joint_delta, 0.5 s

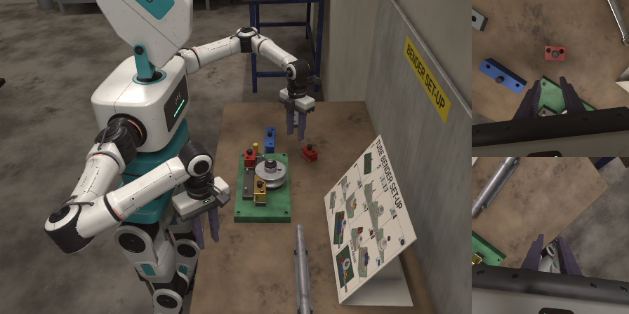R joints 101 86 -81 122 -79 106 -97, 331 -390 210, 0 0 -100, -71 -70 0, 30. L joints 96 45 -96 94 -85 88 -80, 491 230 126, -1 0 -100, 77 -64 0, 42. Torso joints 405. Base. Camera 602 -1100 1038, -20 77 -60, 98 21 -6

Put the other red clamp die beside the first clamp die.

R500500500499500500500500 L469462494347484481499500 B500500500
